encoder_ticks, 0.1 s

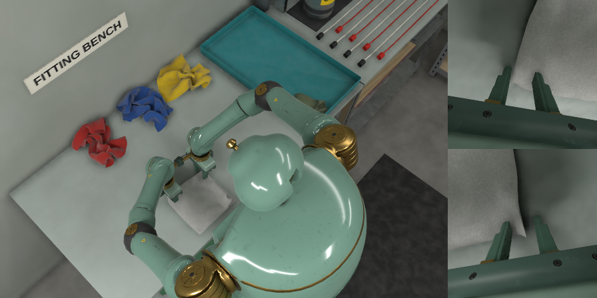R joints 75 19 -118 73 99 -56 -10, 466 -92 774, -4 7 -100, 100 -8 -4, 33. L joints 59 5 -87 57 87 -84 -15, 477 48 775, -6 -6 -100, -100 7 6, 33. Torso joints 394. Base. Camera -127 427 2330, 34 -36 -87, -73 -69 1
2901,2264,704,2882,3172,1405,1930,33,2720,2110,1055,2700,3042,1095,1879,33,394,0,0,2048

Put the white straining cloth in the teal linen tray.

2899,2270,701,2893,3158,1415,1932,30,2716,2115,1053,2707,3036,1099,1881,30,394,0,0,2048
